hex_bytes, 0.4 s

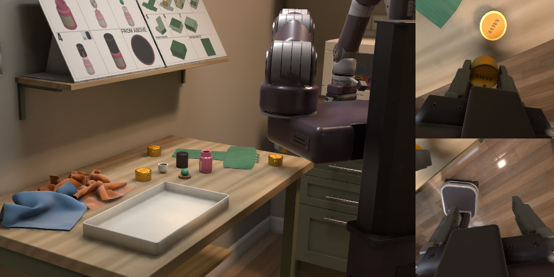R 436 391 1804, 0 100 0, 78 0 63, 94. L 269 475 1801, 0 100 0, 92 0 39, 48. Base. Camera 560, 1 25 97, 100 -3 0

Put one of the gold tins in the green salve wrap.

80881A80C8077FE80000080D81580A800800800AE1B23496A02
